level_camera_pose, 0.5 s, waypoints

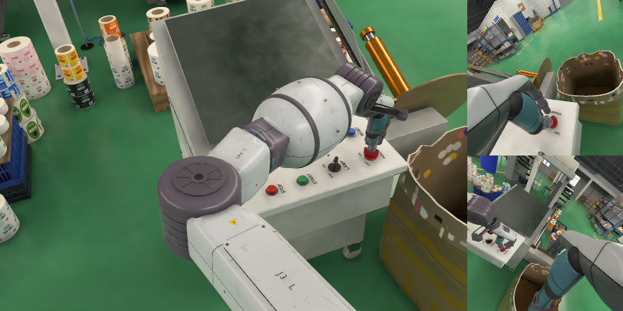R 495 475 763, 0 100 0, -31 0 95, 119, tips 21 -14 152, 30 130 154, 6 130 155. L 260 763 866, -1 100 1, -51 1 -86, 4, tips 23 -45 154, 30 -71 154, 6 -67 154. Camera 1581, -7 66 74, 99 11 0
R624619441500600500469500595119t500500500i500500500m500500500 L565691467499600501449501414004t500500500i500500500m500500500

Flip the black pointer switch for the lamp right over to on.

L555686464500600501517501401024t499509499i500490500m500488500
